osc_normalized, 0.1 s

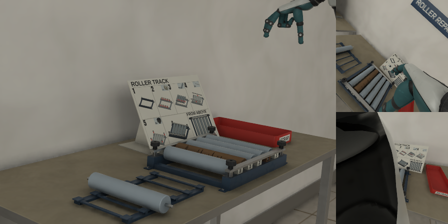R 432 -368 472, 13 0 -99, 99 0 13, 96, tips 15 -10 124, 24 102 125, 6 104 125, -10 40 67, -21 39 60. Base. Camera 70 1278 532, 41 -89 -19, -90 -43 5

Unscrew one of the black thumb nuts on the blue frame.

[0.070, 0.012, -0.052, 0.007, -0.033, -0.033, -0.53, 0.001, 0.027, 0.004, 0.000, -0.012, -0.001, 0.000, -0.016, 0.000, 0.000, 0.000, 0.000, 0.000, 0.000, 0.000, 0.000, 0.000, 0.000]
